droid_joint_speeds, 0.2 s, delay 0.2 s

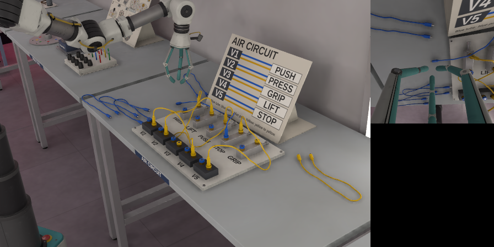R joints 55 2 46 62 -32 -111 120, 566 -480 108, -4 14 -99, -95 -32 0, 23, tips 0 -18 199, 15 9 200, -15 9 199. Torso joints 520. Base. Camera -1042 -1351 902, 78 41 -48, 43 -90 -7

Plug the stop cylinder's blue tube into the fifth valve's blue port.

[0.01, -0.08, 0.16, 0.15, -0.11, 0.05, 0.57, 0.87, 0.000, 0.000, 0.000, 0.000, 0.000, 0.000, 0.000, 0.000, 0.000, 0.000, 0.000, 0.000, 0.00]
